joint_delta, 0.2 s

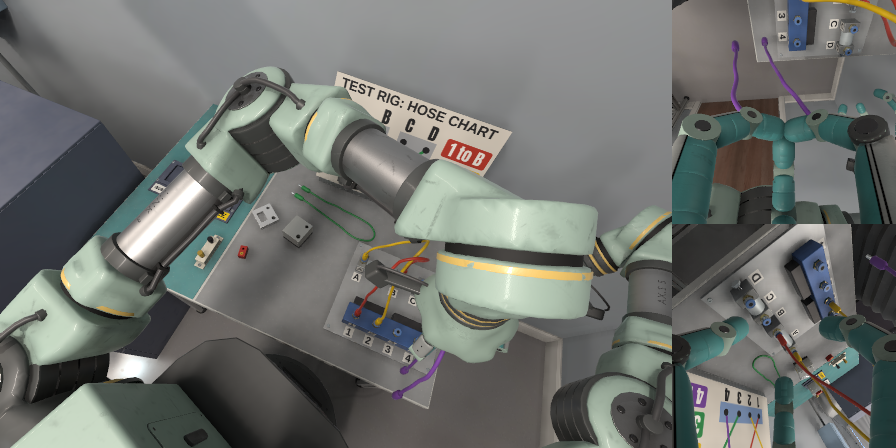R joints 96 14 -105 26 -102 137 4, 594 -178 208, -39 34 -86, -64 57 52, 65, tips 0 -40 146, 35 20 147, -36 21 147. L joints 108 3 -68 101 -119 121 106, 384 -100 375, 12 -22 -97, 70 71 -7, 2, tips 0 9 134, 8 -3 134, -8 -5 134. Torso joints 383. Base. Camera 223 -6 765, 41 25 -88, 65 -76 9

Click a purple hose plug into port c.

R500500500500500500500499t500500500i500500500m501500500 L501486474405509453353498t500493495i491504493m511507492 B500500500
